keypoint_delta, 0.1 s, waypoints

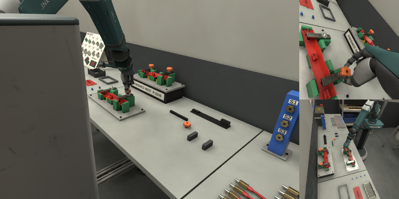R -98 354 884, 0 100 0, 28 0 96, 10, tips 8 29 125, 22 66 125, 7 43 72. Base. Camera 445, 1 42 91, 100 -3 0

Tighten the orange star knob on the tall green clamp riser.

R500500500503500509498499489t510502499i494498499m500500500 B500500500
